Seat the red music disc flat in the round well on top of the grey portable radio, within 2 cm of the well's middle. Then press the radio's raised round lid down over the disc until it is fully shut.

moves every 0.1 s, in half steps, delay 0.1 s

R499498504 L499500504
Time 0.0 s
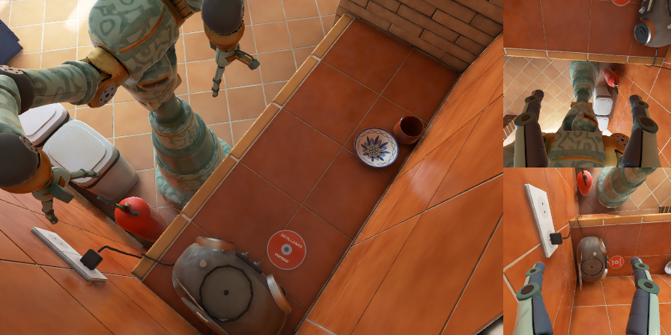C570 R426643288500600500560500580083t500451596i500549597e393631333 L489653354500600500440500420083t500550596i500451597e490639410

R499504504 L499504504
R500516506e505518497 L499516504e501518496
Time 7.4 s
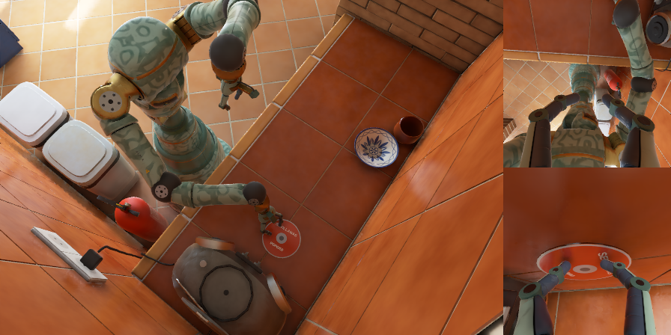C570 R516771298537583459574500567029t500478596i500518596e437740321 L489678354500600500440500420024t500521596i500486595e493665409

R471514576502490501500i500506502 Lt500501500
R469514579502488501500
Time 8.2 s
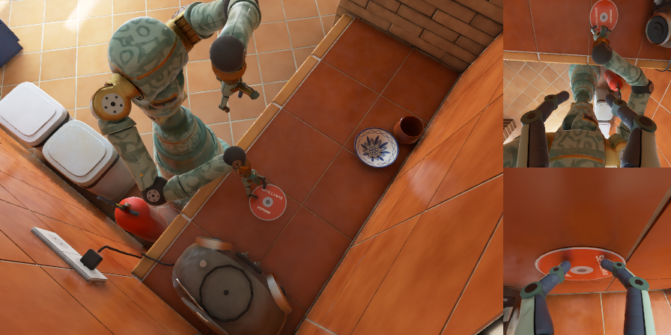C570 R504771328543583465562500578030t500478597i500519597e428748321 L490679353501600500439500421036t500524596i500477597e494665410

R458460551520492496500i500507501 L525582471489514491500e522516506
R454456532526492491500t500499500i500499499 L525596469489518491500e531532501
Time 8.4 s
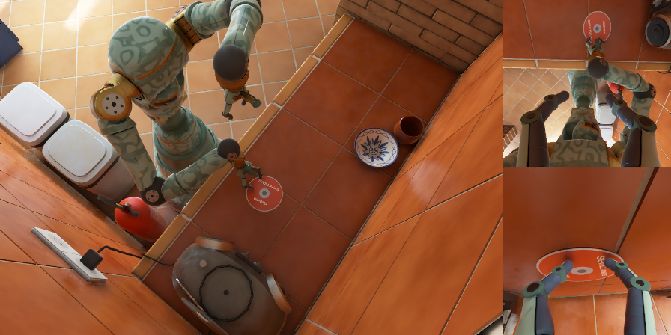C570 R500770335545584471559496580032t500481597i500524598e426749321 L492686350503600497436500423036t500524596i500477597e495665411

R453466517532490488500i500496499 L523602470488518492500e536544495
R452476506533490486500t500498500i500495499 L526600467487518491500e538552490
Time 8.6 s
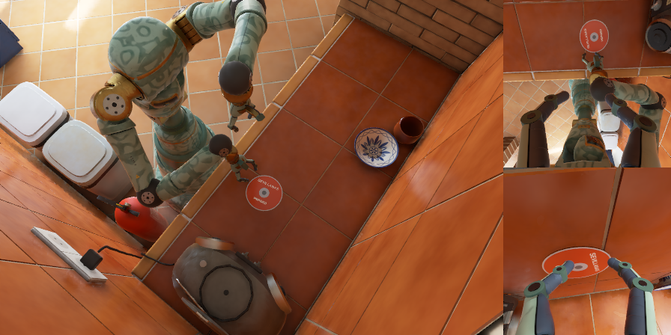C570 R496765338548585480557487581034t500481597i500526598e423749319 L495696347506600493431499427036t500524596i500477597e498668411

R455482503535490488500e431506488 L529598467488518490500
R456486502535490488500 L532598467488518490500
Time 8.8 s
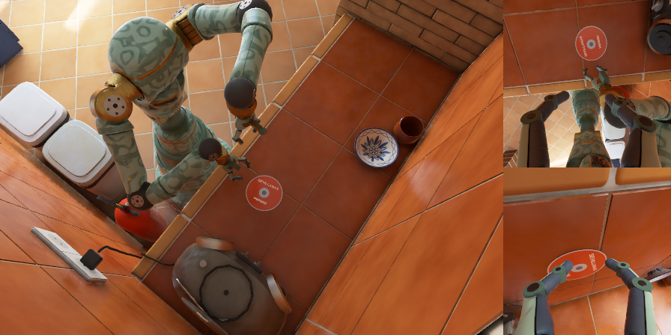C570 R491763339553585492553474581032t500480597i500523597e416749317 L498707343508599488426498432036t500524596i500477597e502674410

R456486502533490486500i500499500 L532600467488518490500
R456486502532488488500 L529600467488518490500
